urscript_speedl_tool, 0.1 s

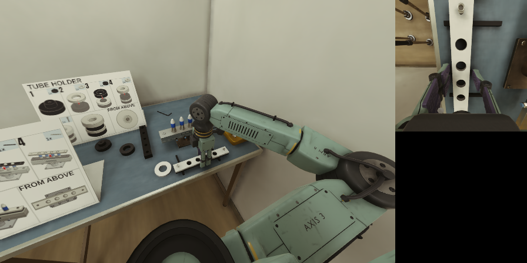R 20 465 338, 0 100 0, -40 0 92, 48. Base. Head -16 43. Camera 494, 0 68 73, 100 0 0

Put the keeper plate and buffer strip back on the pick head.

speedl(in_tool([0.003, -0.009, 0.008, 0.00, 0.00, 0.00]), a=5)
rq_move(153)
set_base([0.000, 0.000, 0.00])
set_head([0.00, 0.00])
